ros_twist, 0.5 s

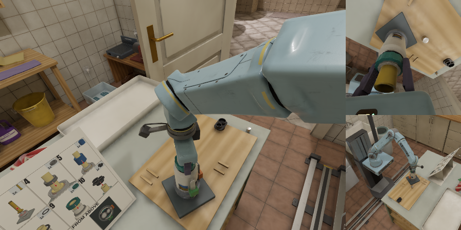R 598 79 191, 1 1 -100, 73 -69 0, 53. Camera 411 306 603, 50 -54 -68, -79 -61 -9

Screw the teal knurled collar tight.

twist: {linear: {x: -0.009, y: -0.008, z: 0.002}, angular: {x: 0.00, y: 0.00, z: -0.48}}
gripper: {position: 0.044}
